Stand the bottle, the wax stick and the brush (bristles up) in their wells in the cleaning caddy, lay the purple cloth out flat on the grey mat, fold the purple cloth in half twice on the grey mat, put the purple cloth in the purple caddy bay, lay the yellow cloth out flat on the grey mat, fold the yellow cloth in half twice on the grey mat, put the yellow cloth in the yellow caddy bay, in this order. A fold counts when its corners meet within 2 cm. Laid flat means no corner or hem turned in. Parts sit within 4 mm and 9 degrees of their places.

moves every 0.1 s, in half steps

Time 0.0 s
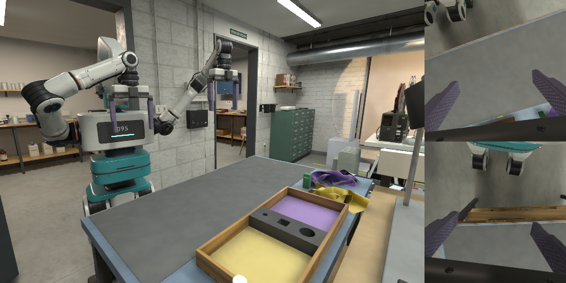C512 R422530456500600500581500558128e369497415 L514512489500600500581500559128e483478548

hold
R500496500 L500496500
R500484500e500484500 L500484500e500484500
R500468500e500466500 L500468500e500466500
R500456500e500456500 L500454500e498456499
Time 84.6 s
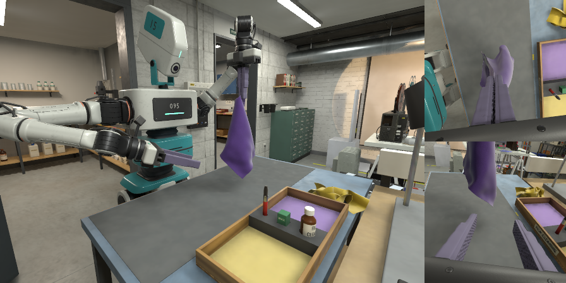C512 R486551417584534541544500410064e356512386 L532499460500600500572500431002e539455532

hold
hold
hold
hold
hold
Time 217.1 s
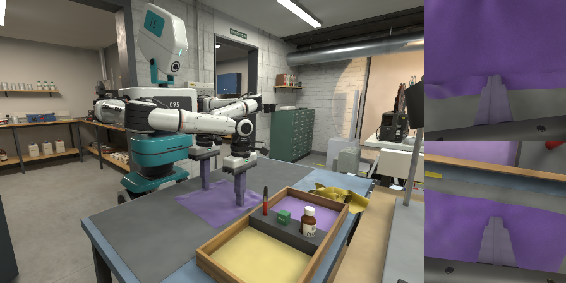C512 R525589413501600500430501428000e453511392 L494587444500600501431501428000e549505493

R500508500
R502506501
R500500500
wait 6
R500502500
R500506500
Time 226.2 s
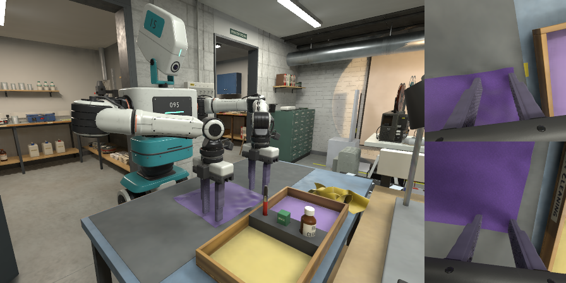C512 R500587393500600500567501426047e428510377 L544585431499600501568501426047e555506504

R500506500
hold
hold
hold
L500504500
R500502500 L500508500
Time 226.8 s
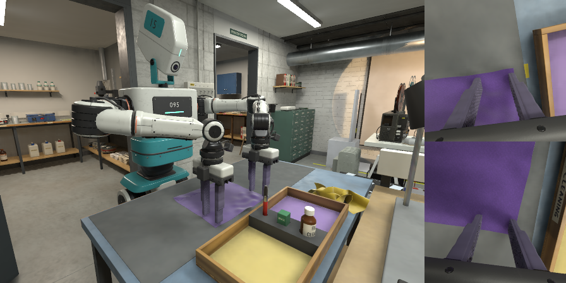C512 R500588393500600500567501426047e428510377 L545587431500600500567501426047e555507504

R501504498 L500512500
R501506498500498500500 L500512500
R500506500 L501512498
R500508500 L500510497
R500500500 L500500500
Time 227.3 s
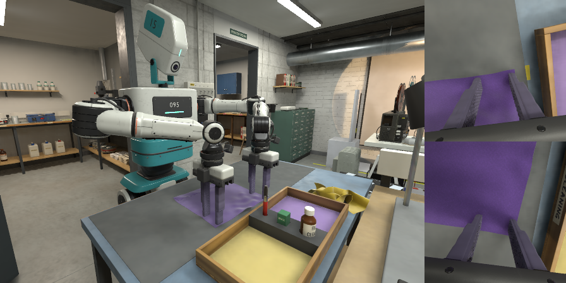C512 R501589393500600500567501426047e428511377 L545589431500600501567500426047e555508504

L500500500
hold
hold
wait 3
R500502500 L500502500
R500504500 L500504500
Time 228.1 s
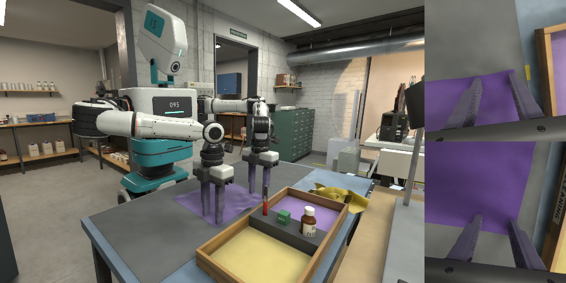C512 R501589392500600500567501426047e428511377 L545589431500600501567500426047e555508504

R500506500
R500506500 L500506500
R501506498
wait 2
R500504500500500500497 L500506500500498500497
R500506500
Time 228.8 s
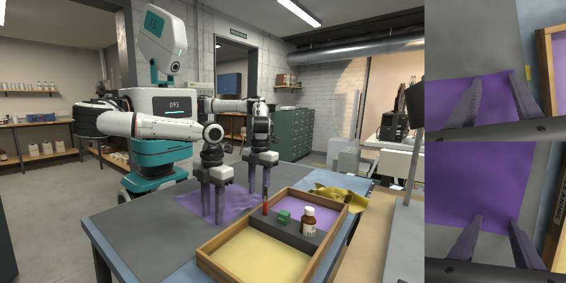C512 R501590392500600500567500426047e428511377 L545589431500600500568500426047e555508504

hold
R500506500500500500508 L500506500500500503496
R500506500500500500497 L500506500502500501508
L500506500500500500497
hold
